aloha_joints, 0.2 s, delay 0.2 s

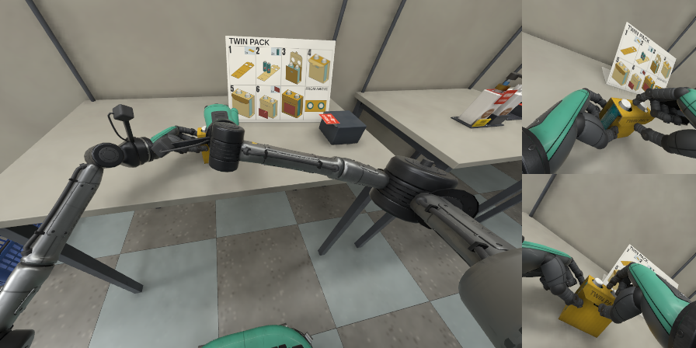R joints 82 27 -74 111 3 -81 75, 620 9 104, 58 3 -82, 81 3 58, 19, tips 15 23 125, 15 72 126, 6 43 74, -9 40 66, -21 40 59. L joints 43 27 -21 97 67 -49 44, 630 51 62, 3 -91 -42, -100 -3 0, 19, tips 16 -30 123, 16 -84 126, 6 -45 63, -10 -43 56, -22 -42 51. Torso joints 155. Base. Head -12 32. Camera 193 -18 375, 68 -17 -72, -19 -98 5
[0.743, 0.471, -0.374, 1.698, 1.171, -0.854, 0.774, 0.20, 0.016, -0.030, 0.123, 0.016, -0.084, 0.126, 0.006, -0.045, 0.063, -0.010, -0.043, 0.056, -0.022, -0.042, 0.051, 1.428, 0.468, -1.299, 1.929, 0.054, -1.415, 1.312, 0.20, 0.015, 0.023, 0.125, 0.015, 0.072, 0.126, 0.006, 0.043, 0.074, -0.009, 0.040, 0.066, -0.021, 0.040, 0.059, 0.155, 0.000, 0.000, 0.000, -0.201, 0.559]

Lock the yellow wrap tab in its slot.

[0.742, 0.471, -0.375, 1.697, 1.175, -0.858, 0.771, 0.04, 0.017, -0.059, 0.111, 0.019, -0.050, 0.119, 0.006, -0.045, 0.063, -0.010, -0.043, 0.056, -0.022, -0.041, 0.051, 1.427, 0.468, -1.299, 1.915, 0.052, -1.401, 1.310, 0.18, 0.015, 0.026, 0.124, 0.015, 0.071, 0.126, 0.006, 0.043, 0.074, -0.009, 0.040, 0.065, -0.021, 0.040, 0.059, 0.155, 0.000, 0.000, 0.000, -0.201, 0.559]
